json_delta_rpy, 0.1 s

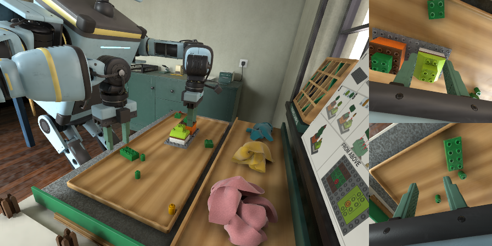R 375 -261 94, -1 0 -100, 26 97 0, 44. L 518 -9 104, 0 0 -100, 8 -100 0, 46. Base. Camera 721 -639 373, -32 86 -39, 93 37 7

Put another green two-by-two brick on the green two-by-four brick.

{"left": {"position": {"x": 13.6, "y": 2.3, "z": -3.2}, "rotation": {"roll": 0.0, "pitch": 0.0, "yaw": 2.1}, "grip": 0.37}}
